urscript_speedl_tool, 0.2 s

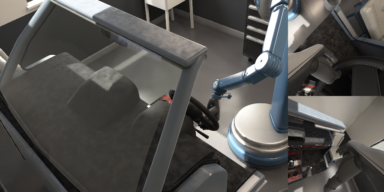R -50 741 2043, 0 100 0, -100 0 6, 136, tips 21 -15 175, 30 148 177, 6 149 178, -18 150 173, -40 147 146. L 175 1556 1425, -76 22 -61, -29 -96 2, 17, tips 21 -48 175, 30 -87 177, 6 -87 177, -18 -86 172, -39 -88 155. Camera 2513, -9 66 75, 99 13 0

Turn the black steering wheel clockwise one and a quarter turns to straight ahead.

speedl(in_tool([0.002, -0.001, 0.000, 0.00, 0.00, 0.00]), a=5) # right
rq_move(0) # right
set_thumb([0.000, 0.000, 0.000]) # right
set_index([0.000, 0.000, 0.000]) # right
set_middle([0.000, 0.000, 0.000]) # right
set_ring([0.000, 0.000, 0.000]) # right
set_little([0.000, 0.000, 0.000]) # right
speedl(in_tool([0.227, 0.028, 0.005, -0.01, -0.19, 1.31]), a=5) # left
rq_move(250) # left
set_thumb([0.000, 0.000, 0.000]) # left
set_index([0.000, 0.000, 0.000]) # left
set_middle([0.000, 0.000, 0.000]) # left
set_ring([0.000, 0.000, 0.000]) # left
set_little([0.000, 0.000, 0.000]) # left
